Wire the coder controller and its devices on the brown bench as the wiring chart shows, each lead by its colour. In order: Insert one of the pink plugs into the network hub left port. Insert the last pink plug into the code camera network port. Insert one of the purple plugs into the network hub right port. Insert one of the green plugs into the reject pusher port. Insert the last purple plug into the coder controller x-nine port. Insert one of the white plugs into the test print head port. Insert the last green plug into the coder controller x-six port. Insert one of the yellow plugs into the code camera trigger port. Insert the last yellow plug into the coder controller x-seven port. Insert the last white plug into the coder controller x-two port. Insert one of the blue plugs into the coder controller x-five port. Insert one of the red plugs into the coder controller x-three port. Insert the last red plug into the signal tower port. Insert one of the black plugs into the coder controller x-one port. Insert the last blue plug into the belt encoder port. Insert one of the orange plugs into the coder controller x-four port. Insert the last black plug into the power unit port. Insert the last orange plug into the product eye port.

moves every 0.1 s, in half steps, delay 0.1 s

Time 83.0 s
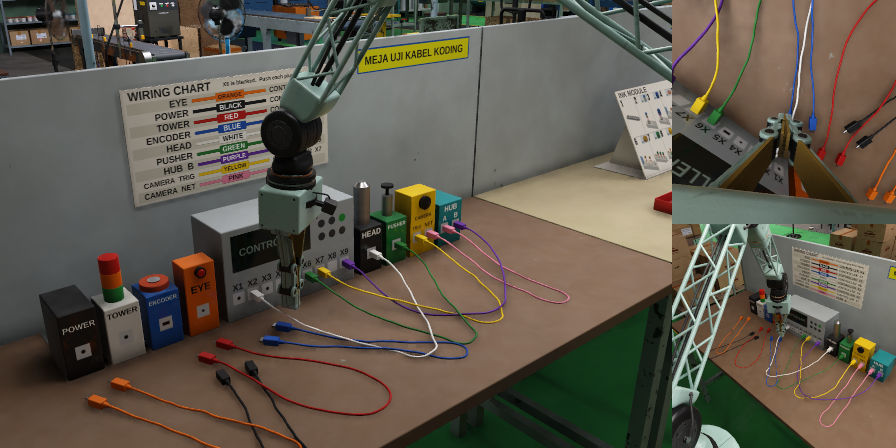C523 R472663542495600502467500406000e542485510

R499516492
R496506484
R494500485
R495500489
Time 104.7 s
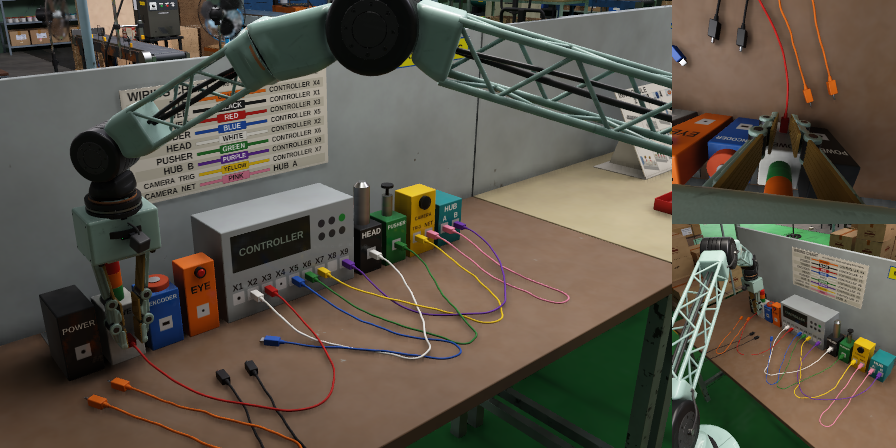C523 R403660509497600504422500438023e512527484

R536456492500504500500
R566464492499506498500
R590476493499508498500
R597490494499510498500
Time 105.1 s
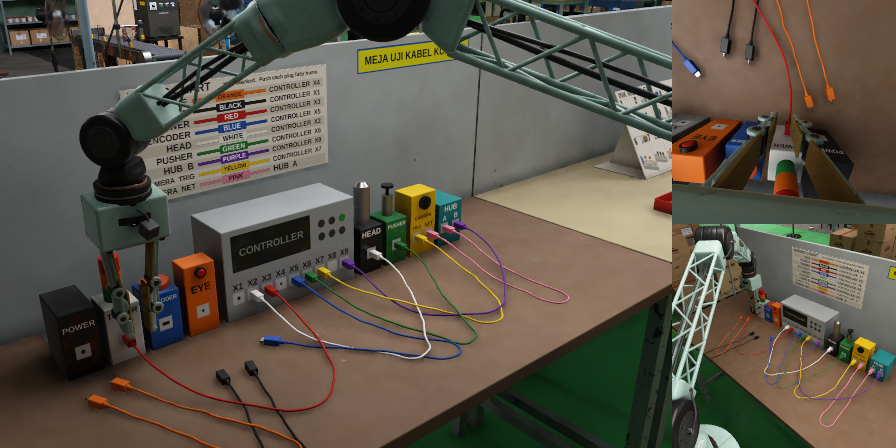C523 R410652507496600504420500440027e517513482

R604500493498510496500
R604500493498510496500
R604500493500508496500
R604500493500508494500
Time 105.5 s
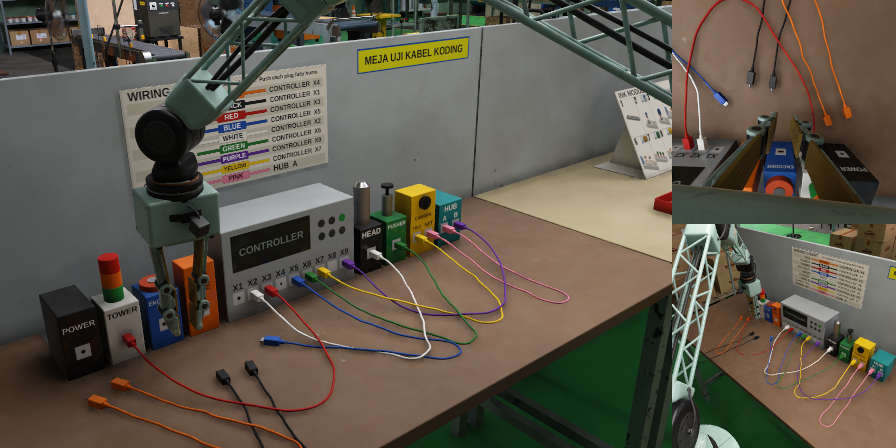C523 R432651506495600505416498446027e527493482

R595502495500508494500
R584508498498510494500
R557514496498510494500
R530518498500508494500
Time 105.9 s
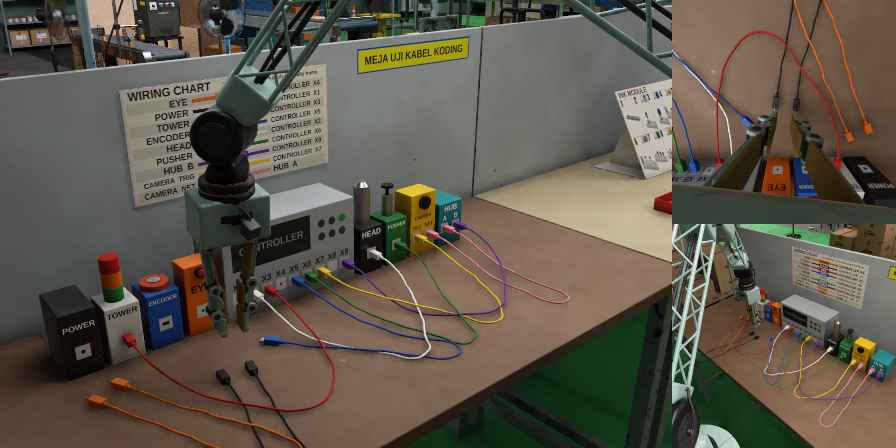C523 R452652504495600505413498451027e535481482

R509516501
R503510501498502496500
hold
hold
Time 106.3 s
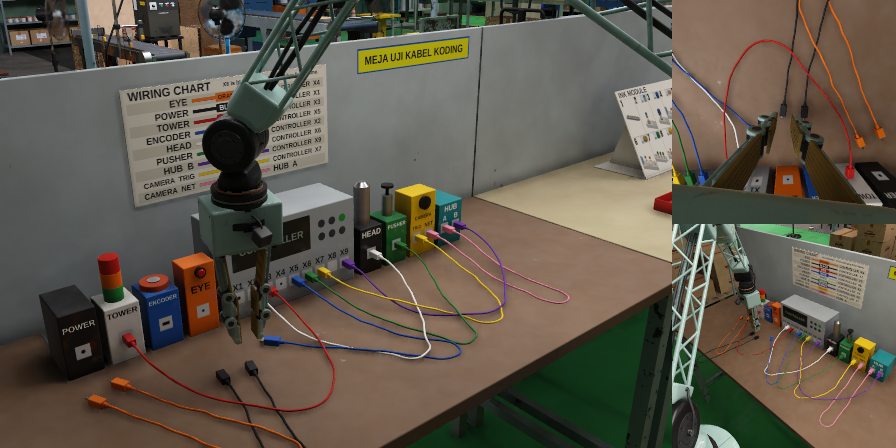C523 R456655504497600505411500455027e535482483

hold
R505524491
R512546482
R511564480502502499500
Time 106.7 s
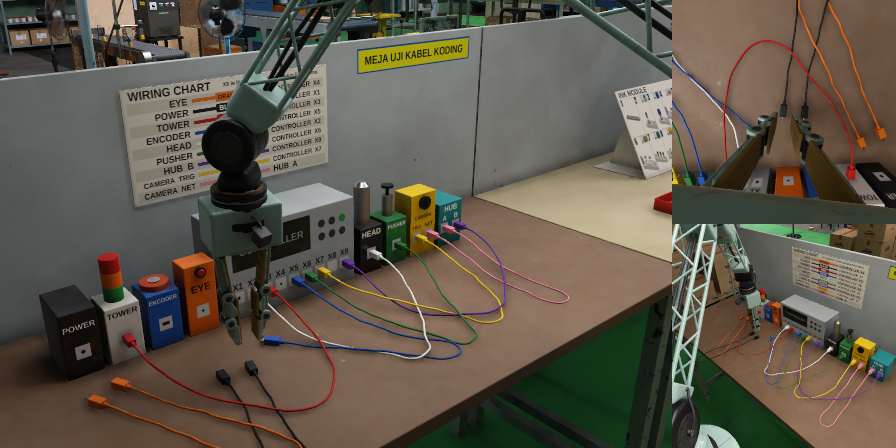C523 R457656504498600504411500455027e534483483

R510562487
R506548493
R503532497
R499514498
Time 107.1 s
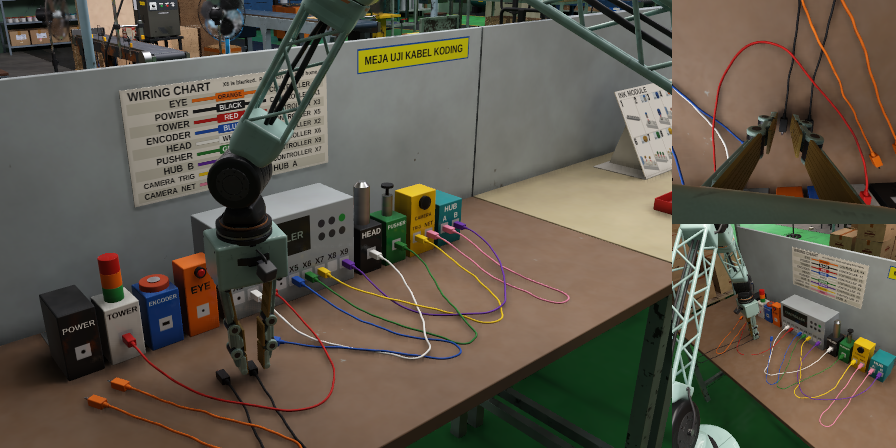C523 R459669501499600505410501456027e529490482

hold
hold
R500498500498500501473
hold
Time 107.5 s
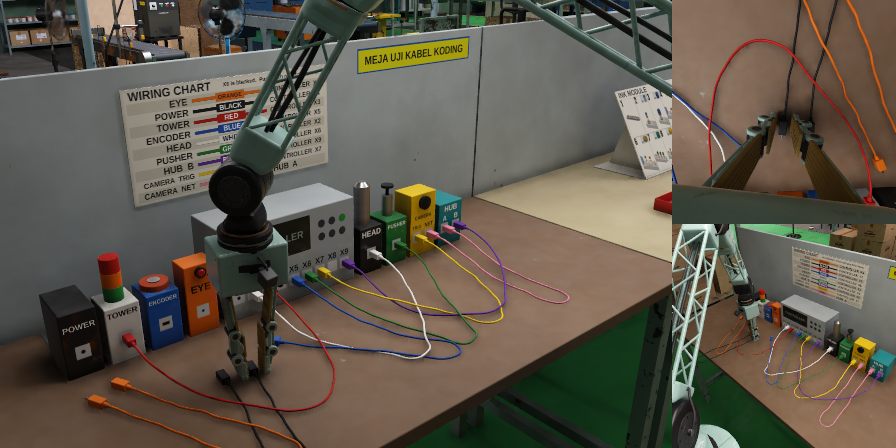C523 R459671501498600505410500455027e528491482

R500500500500500500500
R500500500
hold
hold
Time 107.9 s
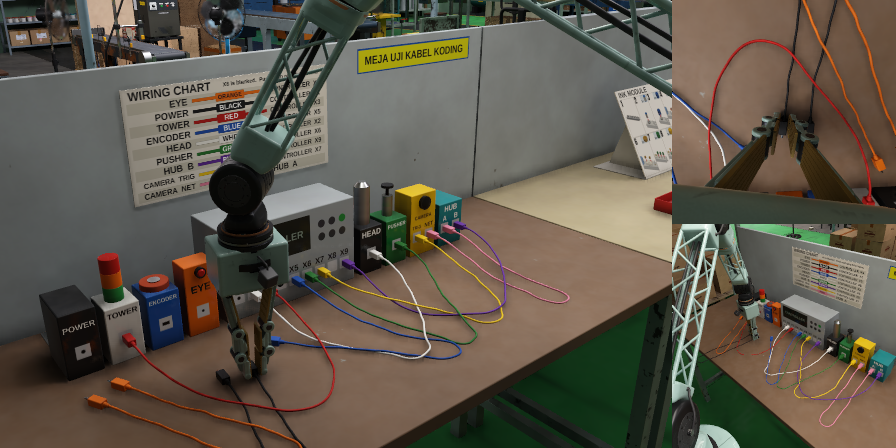C523 R459671501498600504410500455015e528491482

hold
hold
R500478500
R501452502500498500500
R499422513500494500500
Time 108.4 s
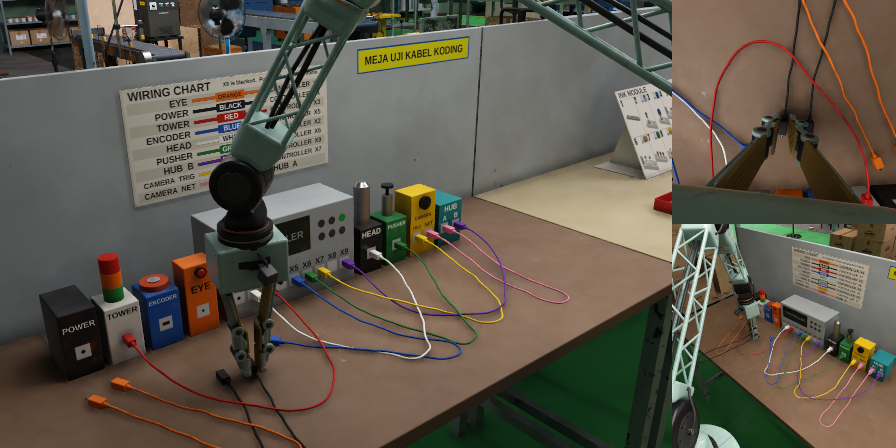C523 R459669501498600505410500455015e529490482

R496414532500490500500
R494430563499488498500
R489458593499488498500
R485486610499488498500
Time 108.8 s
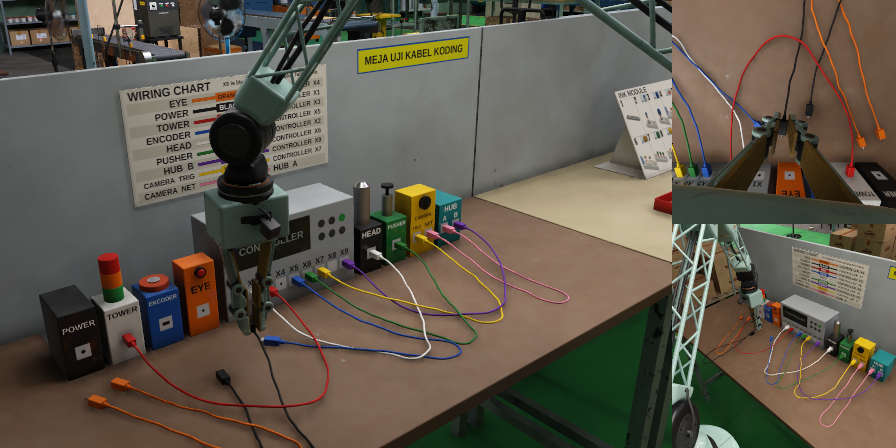C523 R458652510496600505414499449015e536480484

R486500612499488498500
R486514606503488501500
R489526592503488503500
R491536560503492503500
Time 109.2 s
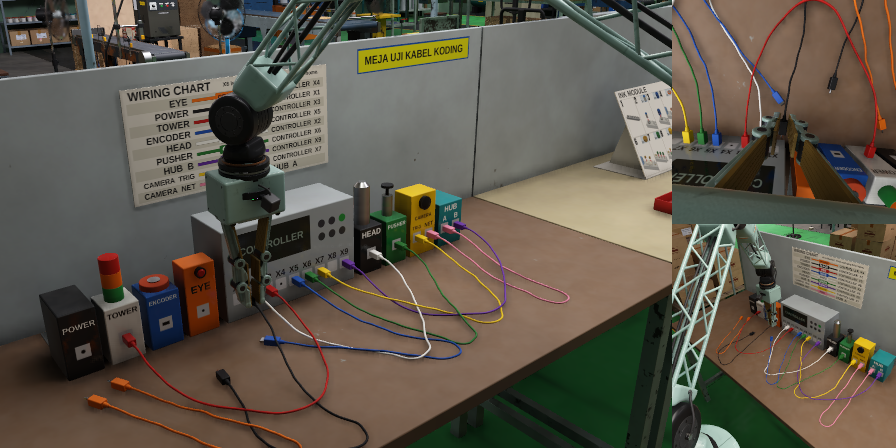C523 R455652530498600503419500442015e537485499

R492538534503494503500
R492532516
R494518511
R493508509
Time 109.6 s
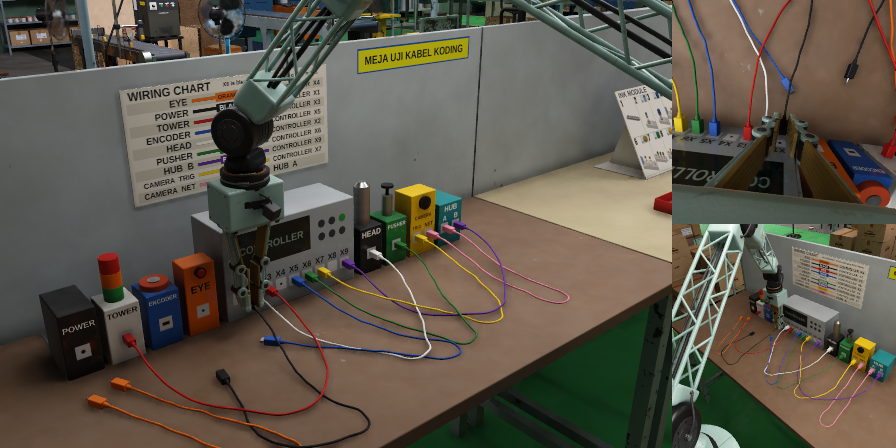C523 R453659540497600503422500438015e534492505

R494504507
R497500503
hold
hold
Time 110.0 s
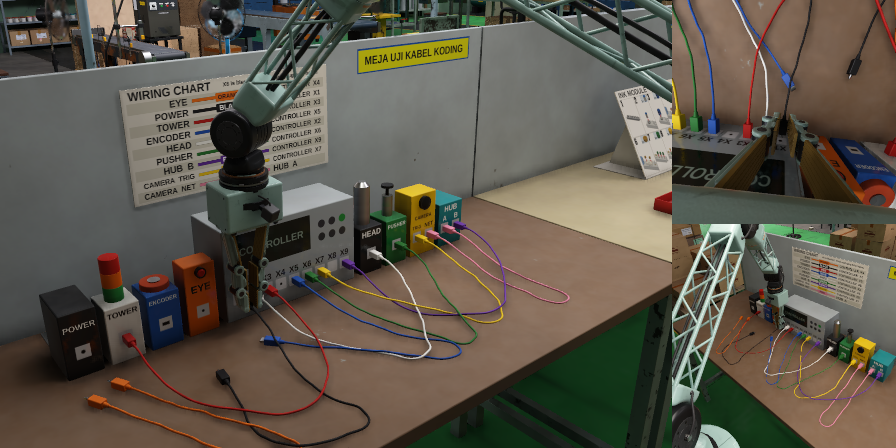C523 R452660541497600504422500438015e534494506

hold
R499500503
R497500508
R495500509
R495500509
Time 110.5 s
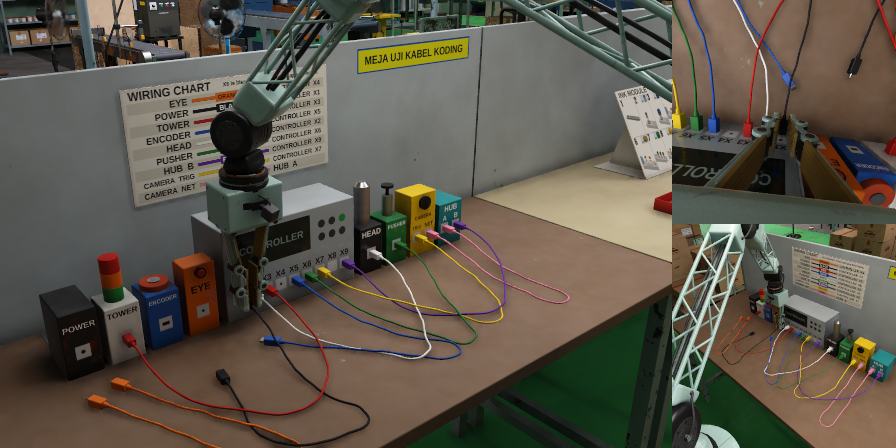C523 R452660542497600504422500438015e534494506

R494500507
R492500508
R492500508
R491500510
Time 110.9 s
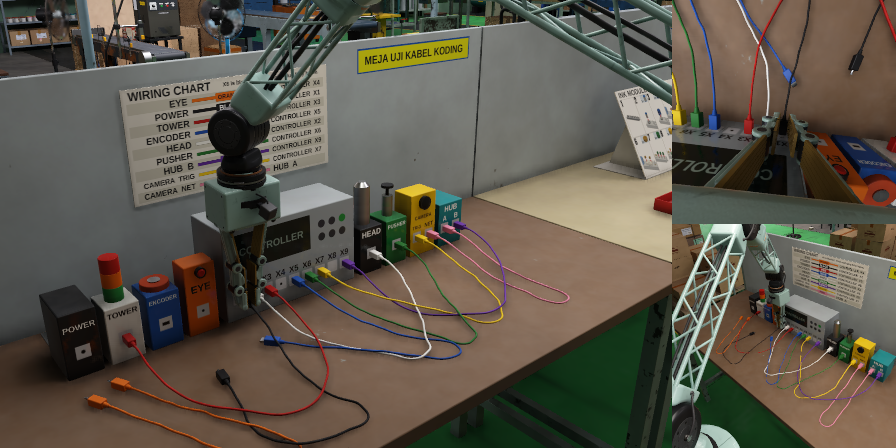C523 R451660543497600504422500438015e533495507

R489500511
R488500514
R489500511
hold
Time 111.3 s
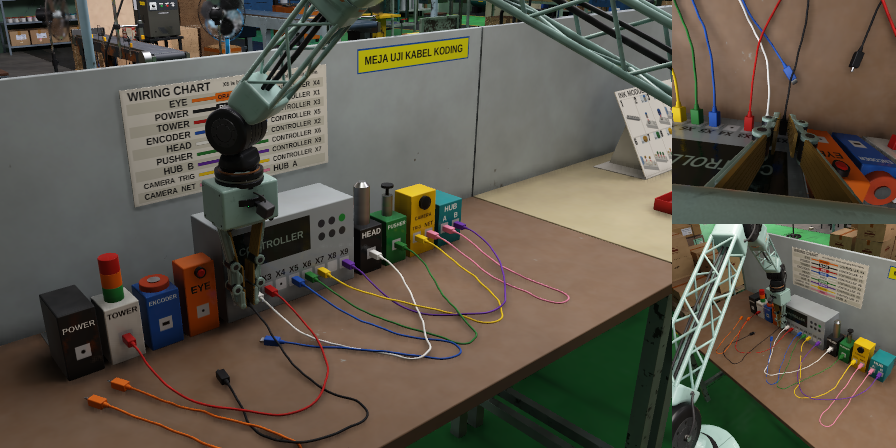C523 R450660544498600503422500438015e533497508

hold
hold
R497500503
R500500500503500501514
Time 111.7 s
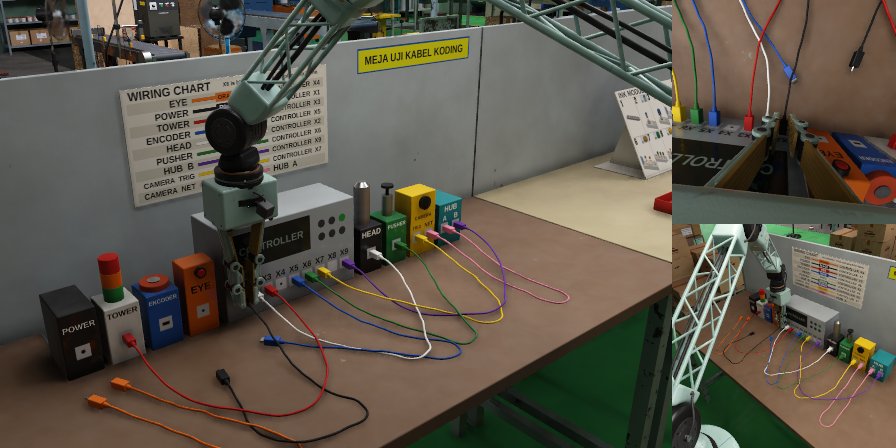C523 R450660544498600503422500438015e533497508

R499500498503500501508
R500500500
hold
R502500499
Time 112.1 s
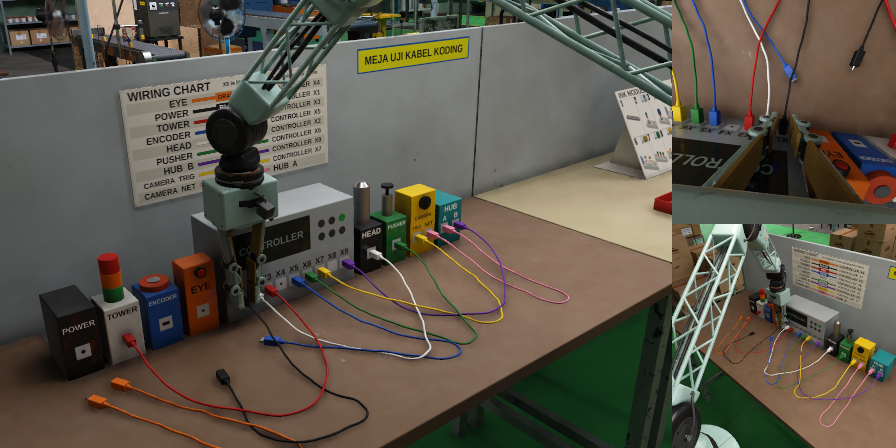C523 R450660545497600504422500438023e533496507

R501490497500498500500
R504476494500494500504
R510462487500482500500
R518458475500470500500
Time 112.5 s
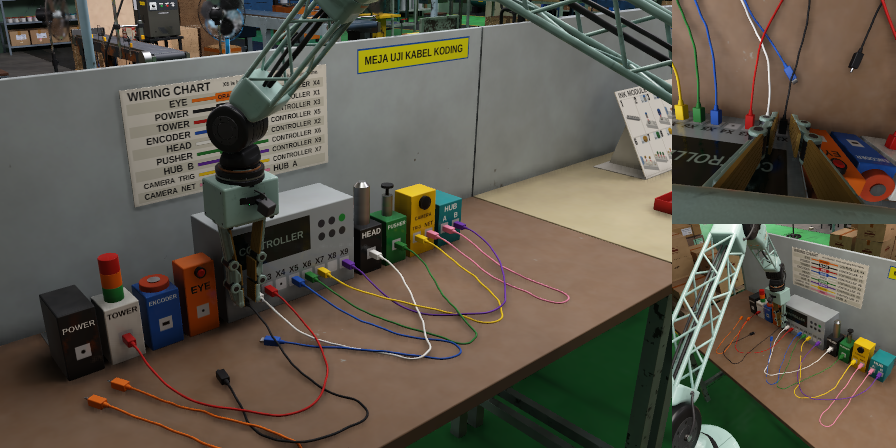C523 R450658544497600504423500436023e534494507

R531468459500464500500
R540488446499462498500
R544500445499462498500
R539504449499462498500
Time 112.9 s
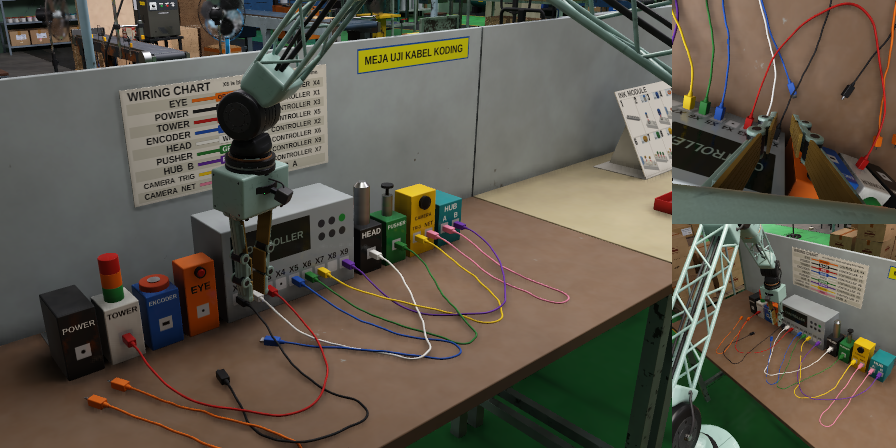C523 R456651536495600504441500419027e539484502

R532510458498464496500
R520514470497464497500
R509516485497464497500
R505512496497466499500
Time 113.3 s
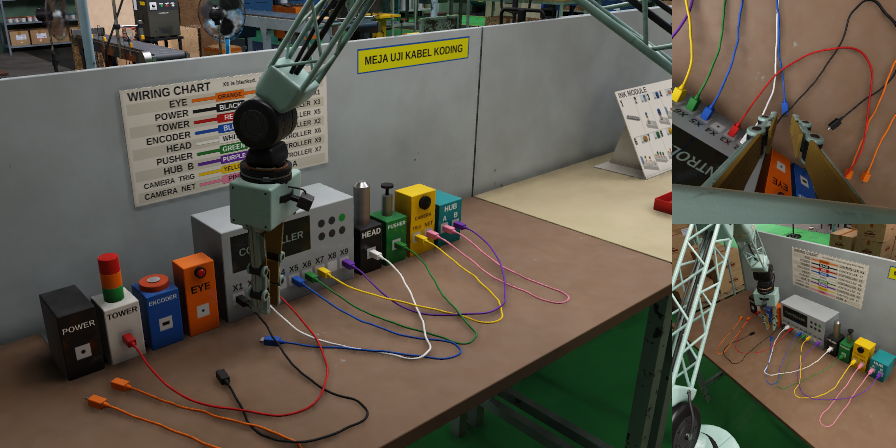C523 R463653527494600503466500406027e541480498

R502508499499478498500
R501504502
hold
hold
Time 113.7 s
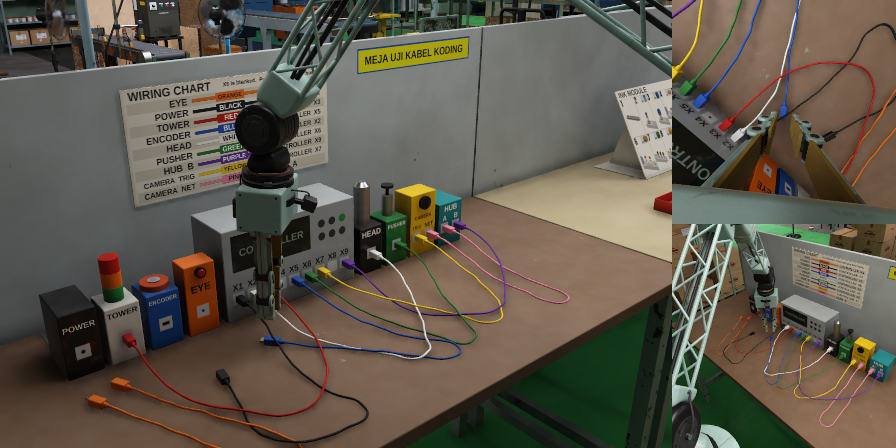C523 R464655526495600501482500402027e540481498

hold
hold
R508504499500500500473
R516508498
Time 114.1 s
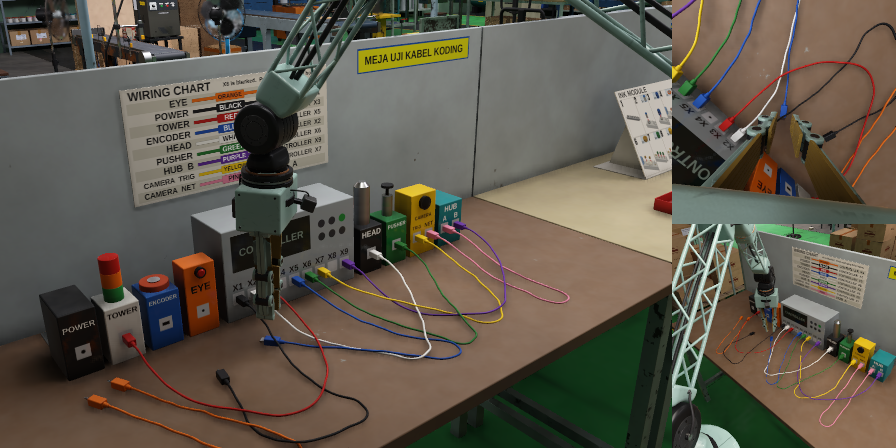C523 R464655526495600501482500402027e540481498

R523510499
R525514498
R519534499
R511552500
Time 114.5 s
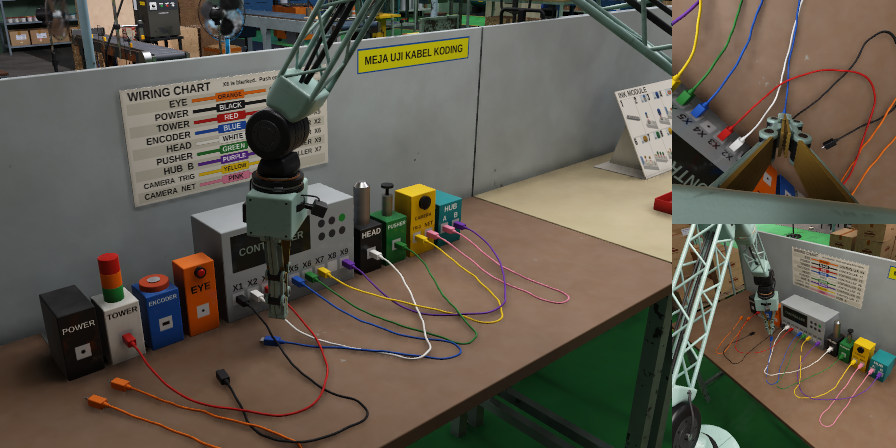C523 R468658526495600501482500402000e541480499

R504552500
R502536499500502500527
R493516499
R489506500
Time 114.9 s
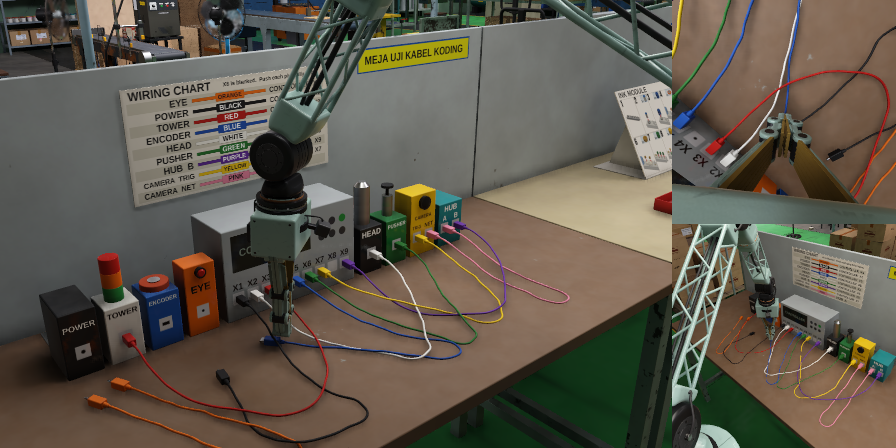C523 R469667526495600501481500402000e537486501

R491500499
R494500500
R496508502
R498514501
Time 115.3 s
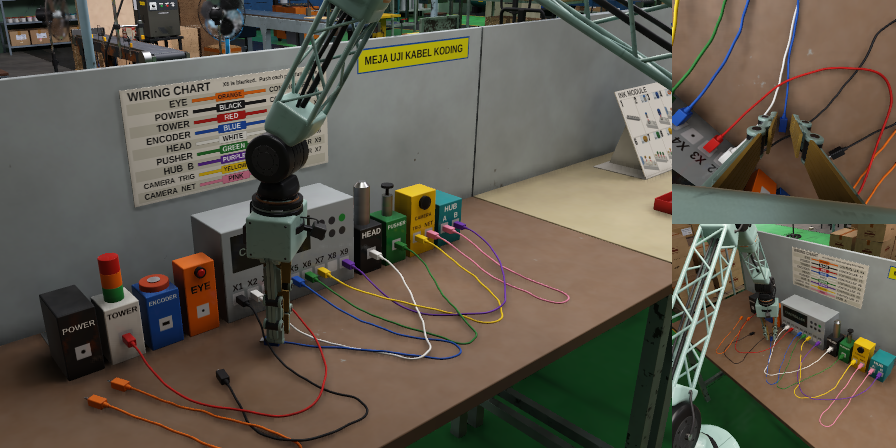C523 R467668526495600501481500402027e536487501

R500516500
R500510500
R500504500
hold
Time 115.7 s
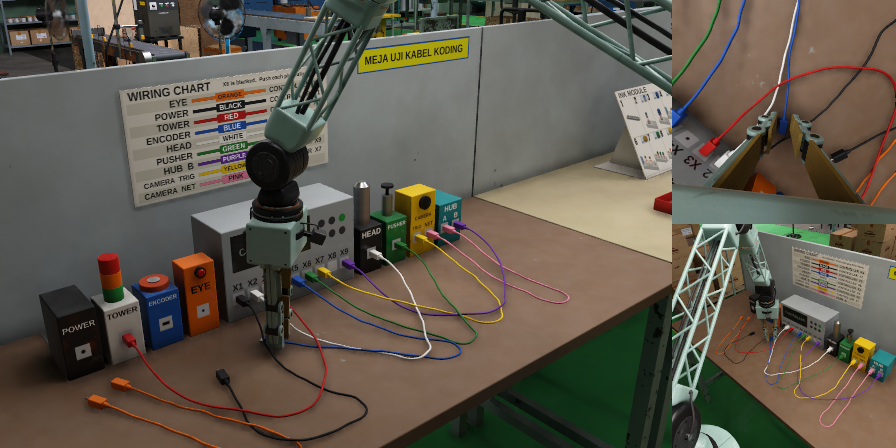C523 R467671526495600501481500402027e535489501

R500500500500500500473
hold
hold
hold
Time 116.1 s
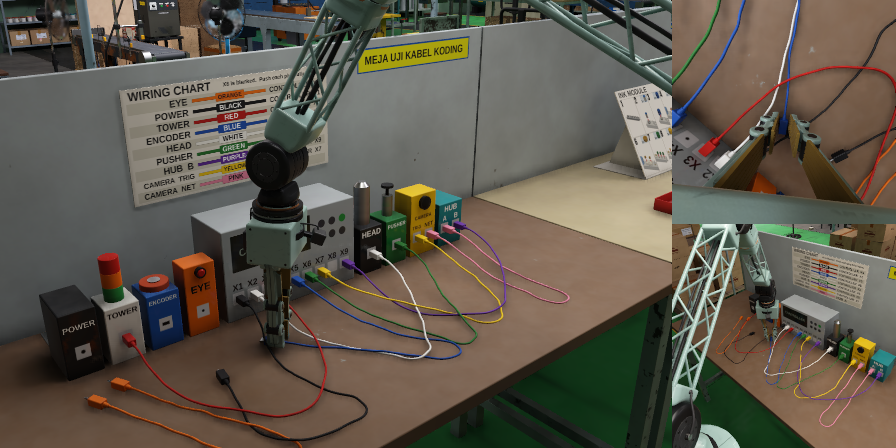C523 R467671526495600501481500402015e535489501

hold
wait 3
R518490497
R536474493
R536438492501510502500
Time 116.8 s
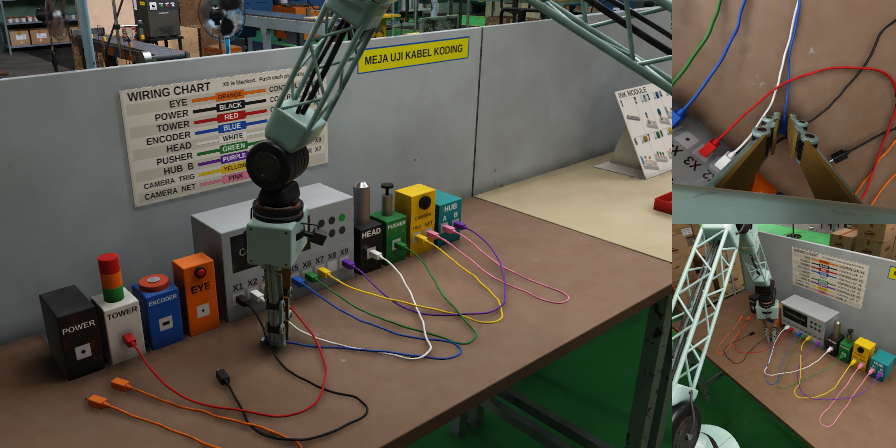C523 R468670526496600501481500402015e535488501

R517410493500520500500
R482402493498528496500
R445416488498530494500
R412450483498532494500
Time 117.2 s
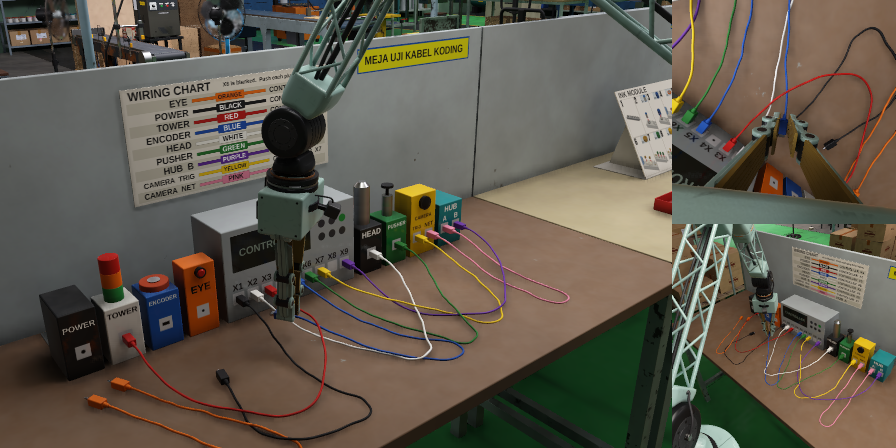C523 R472653524493600502469500405015e544475497

R395478477499532498500
R386498476500532500500
R384502477502532504500
R383504475500532506500
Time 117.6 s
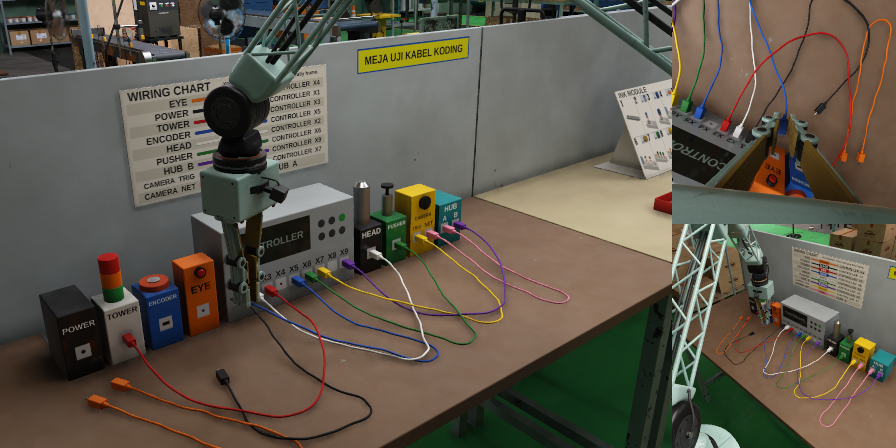C523 R452646520498600502447501415015e537482492

R388512475500532506500
R401532481500532504500
R421550488502530506500
R452558494500522506500
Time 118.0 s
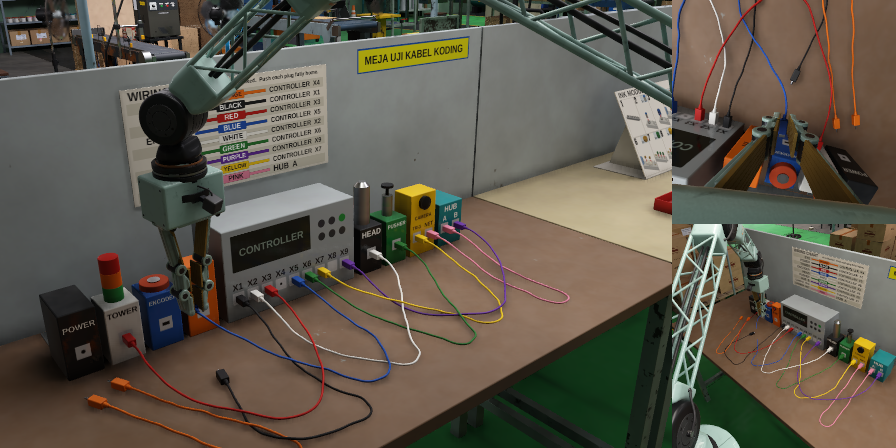C523 R429649515499600503429502430015e525499488

R478550500500512506500
R490534506
R492520508
R492508508
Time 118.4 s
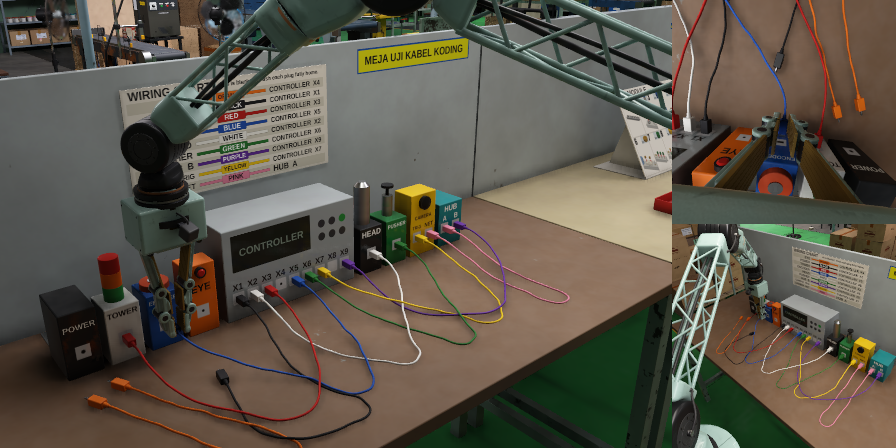C523 R422659515498600504422501438015e520509488

R494504507
hold
R497500503
hold
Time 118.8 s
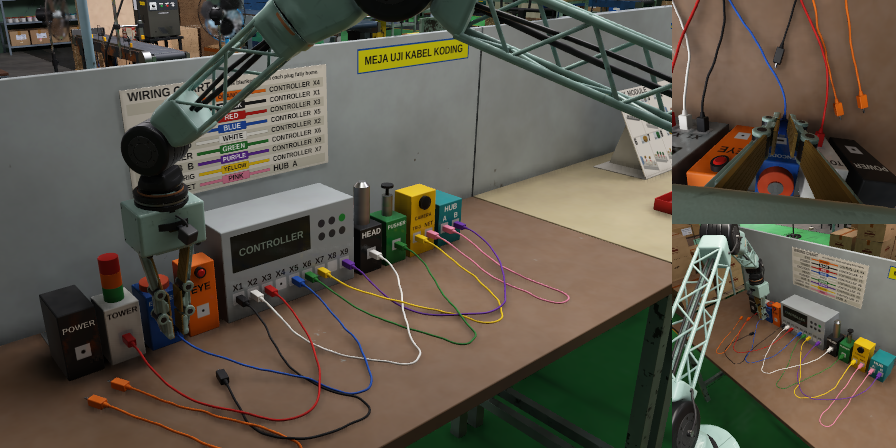C523 R421660517497600504422500438015e519511489

hold
hold
R500500500
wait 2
R503500501
R500500504
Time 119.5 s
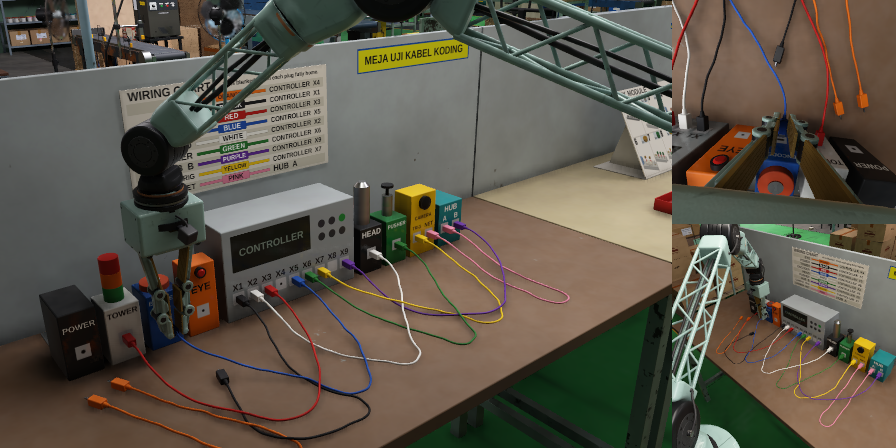C523 R421660517497600504422500438015e519511489

R497500508
R493500509
R492500508
R494500507
